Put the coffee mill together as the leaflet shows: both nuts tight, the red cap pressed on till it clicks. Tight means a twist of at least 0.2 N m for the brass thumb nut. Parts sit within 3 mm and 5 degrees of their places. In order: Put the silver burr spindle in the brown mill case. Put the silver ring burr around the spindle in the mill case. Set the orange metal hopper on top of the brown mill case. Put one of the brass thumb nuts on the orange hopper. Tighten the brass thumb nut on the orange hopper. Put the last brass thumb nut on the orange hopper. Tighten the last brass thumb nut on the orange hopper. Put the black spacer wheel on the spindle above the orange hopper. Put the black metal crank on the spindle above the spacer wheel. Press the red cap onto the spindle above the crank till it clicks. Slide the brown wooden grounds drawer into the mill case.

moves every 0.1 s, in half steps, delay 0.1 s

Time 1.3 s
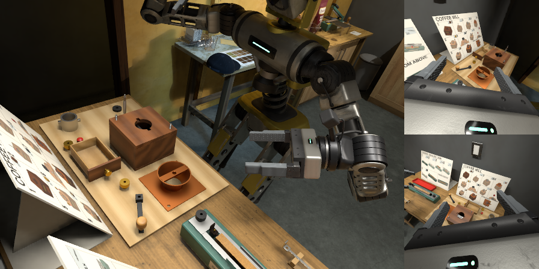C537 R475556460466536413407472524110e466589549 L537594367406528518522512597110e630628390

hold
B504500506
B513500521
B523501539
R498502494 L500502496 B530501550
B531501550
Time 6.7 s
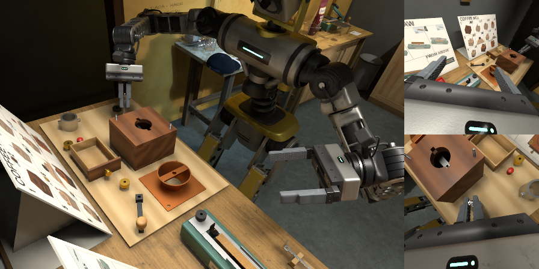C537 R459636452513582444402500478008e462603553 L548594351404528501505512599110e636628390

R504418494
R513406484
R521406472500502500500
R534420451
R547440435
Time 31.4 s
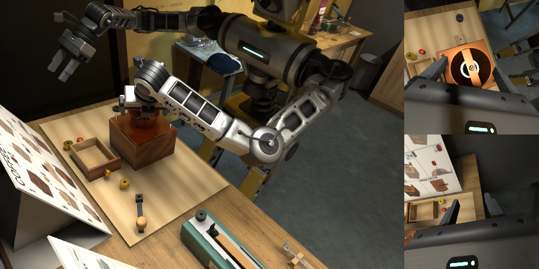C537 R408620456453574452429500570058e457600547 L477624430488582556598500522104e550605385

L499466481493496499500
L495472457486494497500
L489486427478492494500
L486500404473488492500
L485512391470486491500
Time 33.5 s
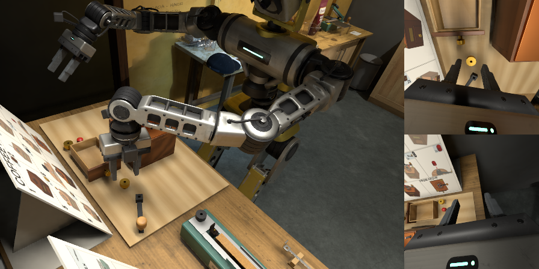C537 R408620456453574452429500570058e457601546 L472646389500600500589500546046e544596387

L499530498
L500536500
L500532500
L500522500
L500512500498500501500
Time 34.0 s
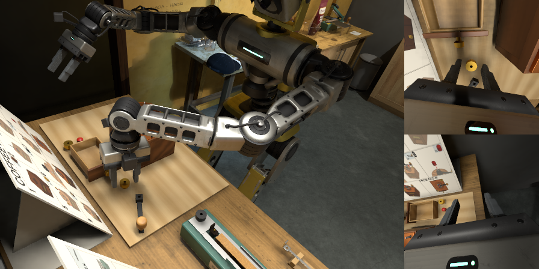C537 R408620455453574452429500570058e457601546 L472653388500600500589500546046e544599388

hold
hold
hold
L500500500500498500460
L500500500500500500460
L500500500500500500463
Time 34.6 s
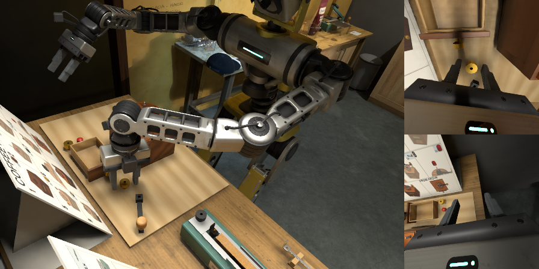C537 R408620456453574452429500570058e457601546 L472655388500600500588500547037e545600388

hold
L500494500
L500484500500496500500
L500466500500490500500
L501446502500480500500
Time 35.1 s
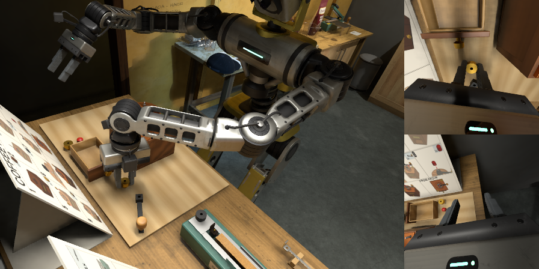C537 R407620455453574452429500570058e457601546 L472653388500600499588500548023e545599388

L504432505500472500500
L508424510502466499500
L511422515502464499500
L515422522500466500500
L522428532500466500500e507470486
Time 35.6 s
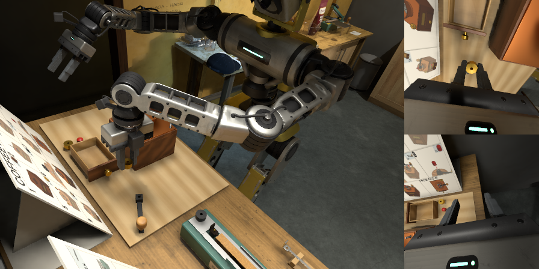C537 R408620455453574452429500570058e457601546 L474636390500600500573500569023e545592385

L528436541500464500500e510462483
L534450551500464500500e514460481
Re500502500 L542464559502464499500e519460479
Re499506498 L546476563502464499500e518460482
L547488567501464497500e514462488
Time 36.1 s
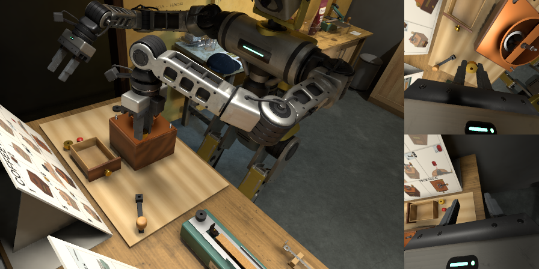C537 R407619456453574452429500570058e457600547 L482620402499600499547501588023e549582380

R500498500 L546494570502464499500e511468491
L548500569502464499500
L543506562502466499500
L537516554502470499500
L525518539502478499500
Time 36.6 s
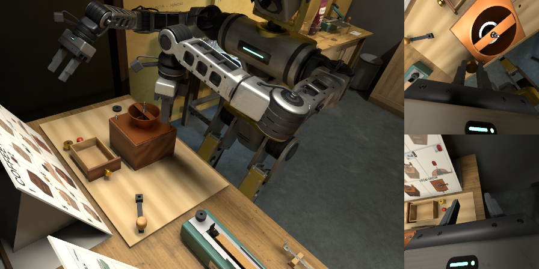C537 R408620456453574452429500570058e457601546 L494619420500600499515501599023e551577378

L513518521500488500500
L503514507500494500500
L500508500
hold
hold
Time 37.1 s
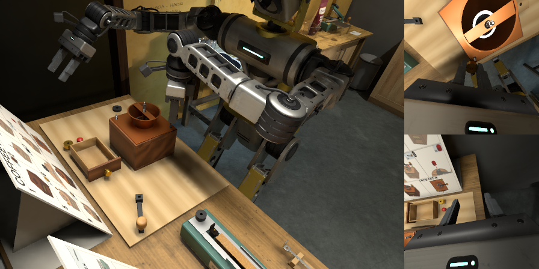C537 R408620456453574452429500570058e457601546 L498623425500600500504500600023e551579378

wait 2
L496504506
L492510512
L494516511
L496518506
L499518503
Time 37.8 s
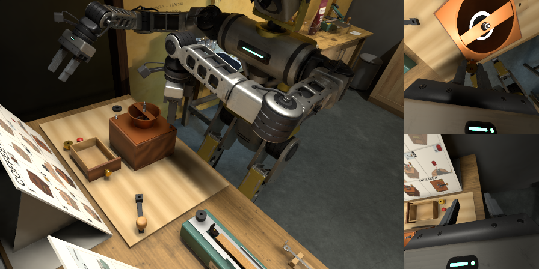C537 R408620456453574452429500570058e457601547 L497625427500600500504500600023e550580379

L500516500
L500514500
L500512500
L500508500
hold
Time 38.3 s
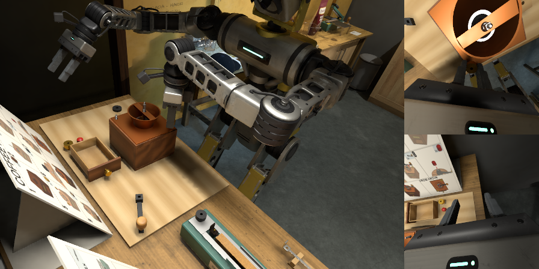C537 R408620456453574452429500570058e457601546 L497629427500600500504500600023e550582379

hold
L500502500500546500500
L500502500500592500500
L500502500500610500500
L500502500500612500500
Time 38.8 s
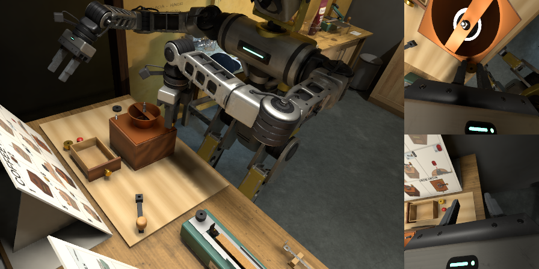C537 R408620456453574452429500570058e457601546 L497629427500600500545500589023e550582379

L499502498500612500500
L499502498500612500500
L499502498500612500500
L499502498500614500500
L499502498500614500500
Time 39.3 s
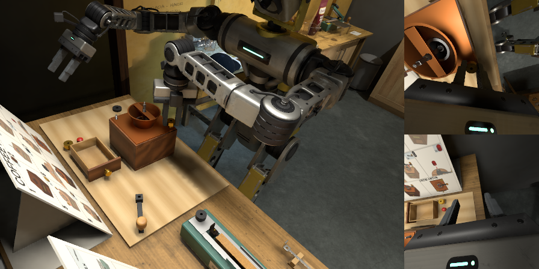C537 R408620456453574452429500570058e457601546 L497629427500600500600500507023e550582379

L499502498500612500500
L499502498500612500500
L499502498500612500500
L499502498500612500500
L499502498500612500500
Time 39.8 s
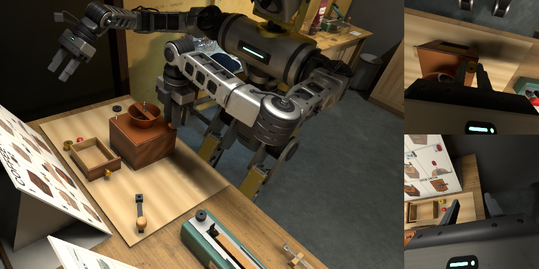C537 R408620456453574452429500570058e457601546 L497629427500600500557500418023e550581379

L497502499501612502500
L497502499501614502500
L497502499500614500500
L497500499500604500500
L498500501501566502500
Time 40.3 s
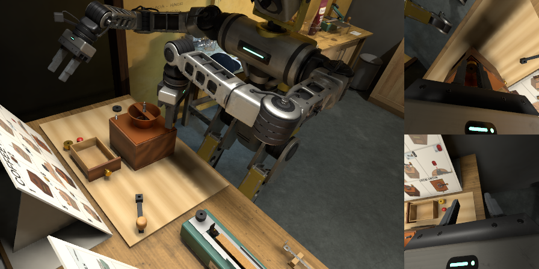C537 R408620456453574452429500570058e457601546 L497629427501600500460500409023e550581379

L498500501501526502500
hold
hold
L498502501500496500515
L498502501500486500507
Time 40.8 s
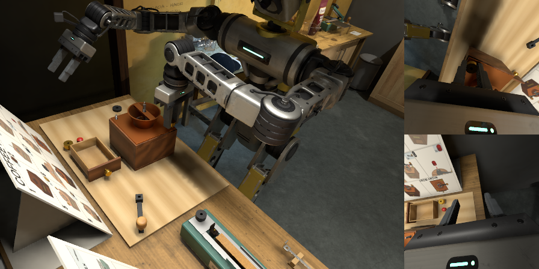C537 R408620456453574452429500570058e457601546 L497629427500600500442500418023e550581379

L498500501500450500500
L500500500500412500500
L502500499500394500500
L502500499500390500500
L500500500500390500500
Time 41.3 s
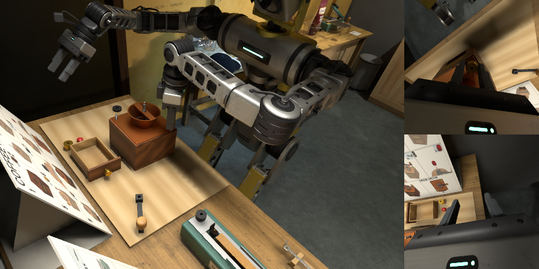C537 R408620456453574452429500570058e457601546 L497629427500600500505500400030e550581379

L500500500500390500500
L500500500500390500500
L500500500500390500500
L500500500500390500500
L500500500500388500500
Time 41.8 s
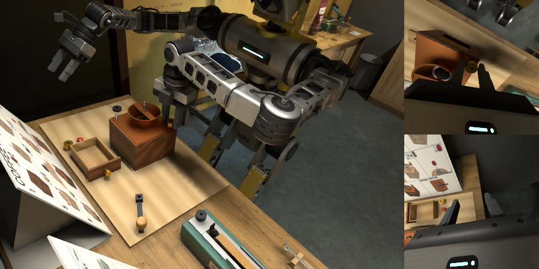C537 R408620456453574452429500570058e457601546 L497629427500600500588500452030e550581379

L500500500500390500500
L500500500500390500500
L500500500500390500500
L500500500500390500500
L500500500500390500500e500506500
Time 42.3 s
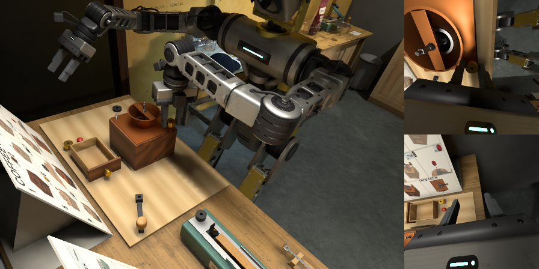C537 R408620456453574452429500570058e457601546 L497629427500600500587500550030e550581379

L500500500500390500500
L500500500500390500500
L500500500500390500500
L500500500500390500500
L500500500500390500500
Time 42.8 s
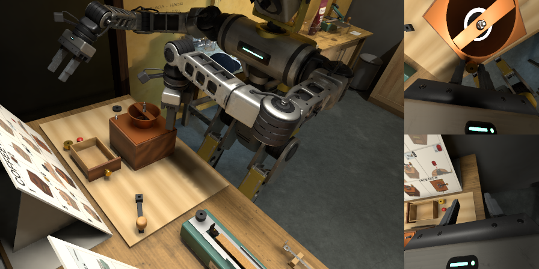C537 R408620456453574452429500570058e457601546 L497629427500600500503500600030e550582379

L500500500500390500500
L500500500500390500500
L500500500500390500500
L500500500500390500500
L500500500500388500500
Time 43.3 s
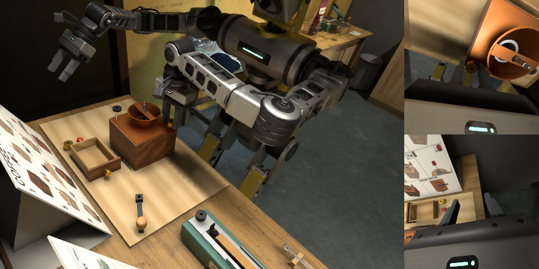C537 R408620456453574452429500570058e457601546 L497629427500600500416500555030e550582379

L500500500500388500500
L500500500500390500500
L500500500502398499500e497508503
L500500500502436499500
L500500500500476500500
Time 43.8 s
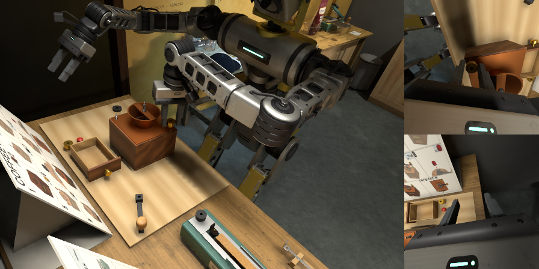C537 R408619456453574452429500570058e457601546 L497629427500600500407500462030e550582379

hold
hold
L500500500500504500470
L500500500500516500500
L500500500500552500500
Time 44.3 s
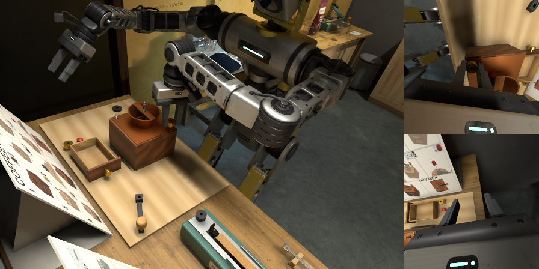C537 R408620456453574452429500570058e457600547 L497629427500600500408500460025e550583379

L500500500500588500500
L500500500500606500500
L500500500500610500500
L500500500500610500500
L500500500500610500500
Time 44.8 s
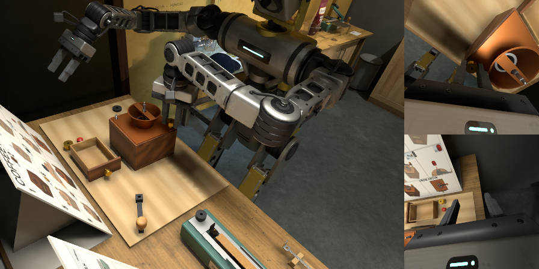C537 R408620456453574452429500570058e457600547 L497629427500600500409500542024e550582379

L500500500500610500500
L500500500500610500500
L500500500500612500500
L500500500500612500500
L500500500500610500500
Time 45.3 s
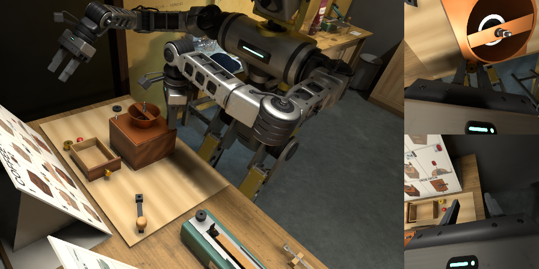C537 R408620456453574452429500570058e457600547 L497629427500600500489500599024e550582379

L500500500500610500500
L500500500501610502500
L500500500501610502500
L499500498500610500500
L499500498500610500500
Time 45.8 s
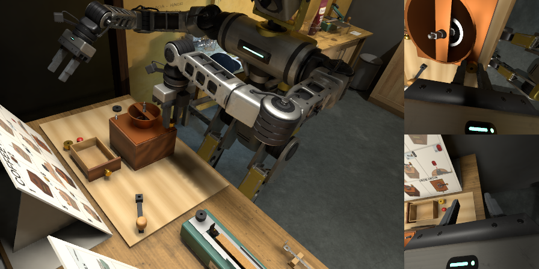C537 R408620456453574452429500570058e457600547 L497629427500600500579500561024e550581379

L499500498500610500500
L499500498500610500500
L499500498500610500500
L499500498500610500500
L499500498501610502500
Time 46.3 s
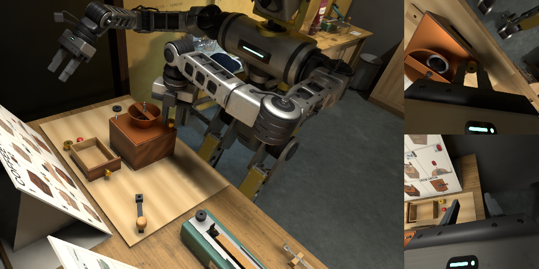C537 R408620456453574452429500570058e457600547 L497630427501600501593500465024e550581379

L499500498501610502500
L499498498498610501500
L500498500498612501500
L500500500500612500500
L500498500500610500500
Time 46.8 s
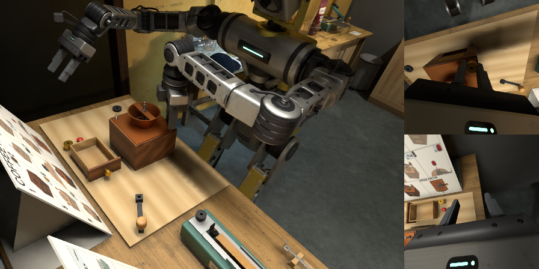C537 R407620456453574452429500570058e457600547 L497630427500600500518500402023e550581379

L500498500500610500500
L502498499500604500500
L502498499500564500500
L502498499500524500500
hold
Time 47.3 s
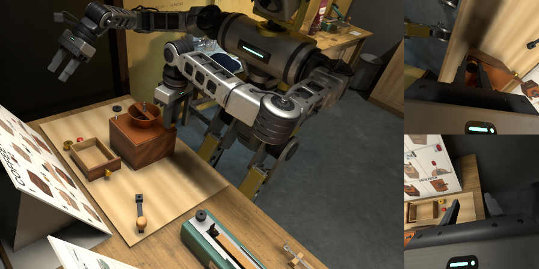C537 R407620456453574452429500570058e457600547 L497630427500600500442500418023e550581379

hold
L501498497500494500514
L501498497500484500507
L500498500500448500500
L501500502500412500500
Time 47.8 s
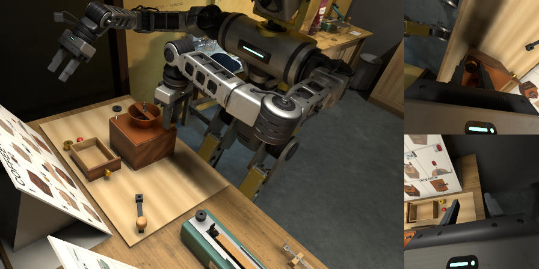C537 R408620455453574452429500570058e457600547 L497629427500600500450500414030e550581379

L501502502500394500500
L500502500500390500500
L500500500500390500500e500508500
L500500500500390500500
L500500500500390500500
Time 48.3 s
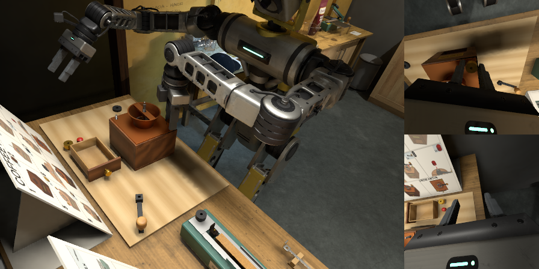C537 R408620456453574452429500570058e457601547 L497629427500600500544500410030e550581379

L498500501500390500500
L498500501500390500500
L500500500500388500500
L500500500500388500500
L500500500500390500500
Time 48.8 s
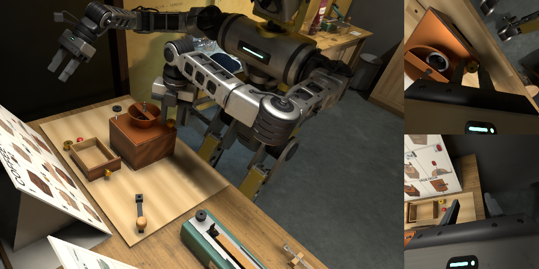C537 R408620456453574452429500570058e457601546 L497629427500600500600500491030e550582379

L500500500500390500500
L500500500500390500500
L500500500501390502500
L500500500500390500500
L500500500500390500500
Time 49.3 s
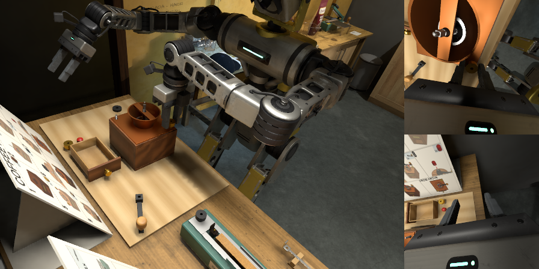C537 R408620456453574452429500570058e457601546 L497629427500600500560500580030e550582379

L500500500500390500500
L500500500500390500500
L500500500500390500500
L500500500500390500500
L500500500500390500500
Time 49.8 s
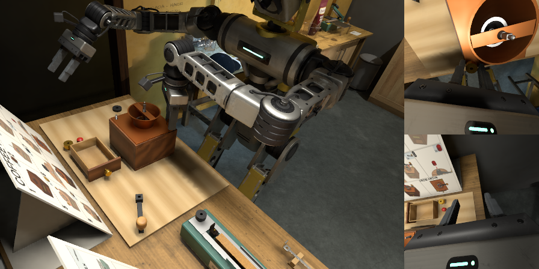C537 R408620456453574452429500570058e457601546 L497629427500600500463500593030e550582379

L500500500500390500500
L500500500500390500500
L500500500500390500500
L500500500500390500500
L500500500502390499500
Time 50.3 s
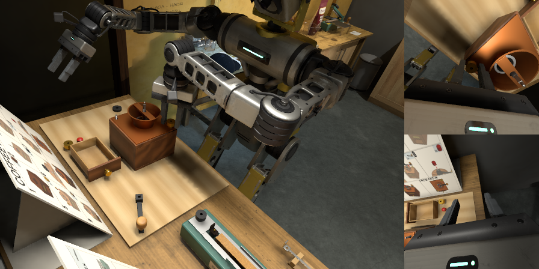C537 R408620456453574452429500570058e457601546 L497629427500600500401500517030e550582379

L500500500502398499500
L500500500500434500500
hold
hold
hold
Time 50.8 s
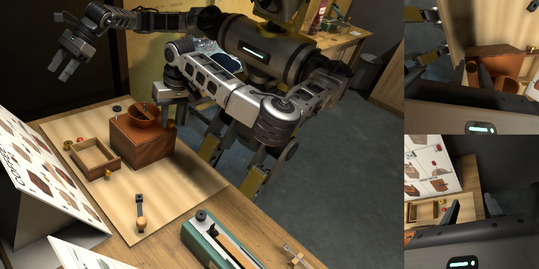C537 R408620456453574452429500570058e457601546 L497629427500600500409500458030e550582379

L500500500500504500470
L500500500500514500500
L500500500500550500500
L500500500500588500500
L500500500500606500500
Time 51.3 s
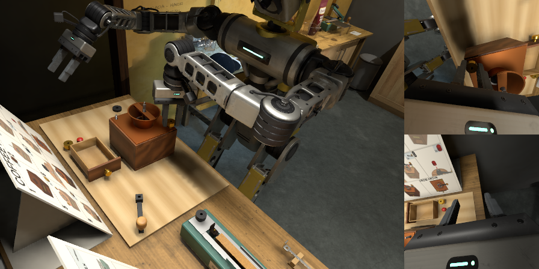C537 R408620456453574452429500570058e457601546 L497629427500600500401500483025e550582379

L499500498500610500500
L499500498500612500500
L499500498500610500500
L499500498500610500500
L500500500498610501500
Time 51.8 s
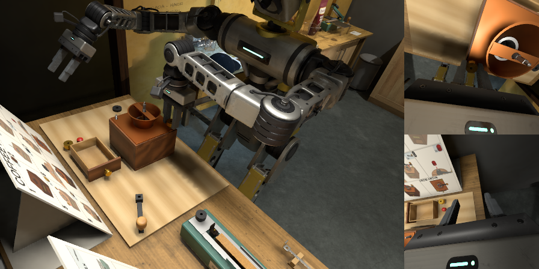C537 R408620456453574452429500570058e457601546 L497630427500600500434500575025e550582379

L500500500498610501500
L500500500500610500500
L500500500500610500500
L500498500500610500500
L500498500500610500500
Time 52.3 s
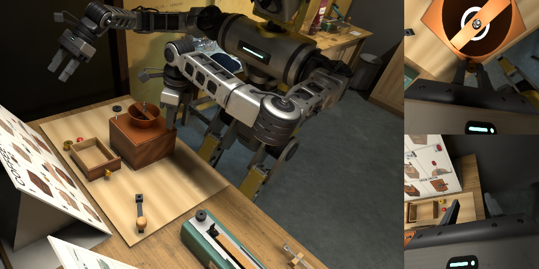C537 R408620456453574452429500570058e457601546 L497630427500600500529500596025e550581379

L498498501500612500500
L498498501500612500500
L500498500500610500500
L500498500501610502500
L500498500500610500500
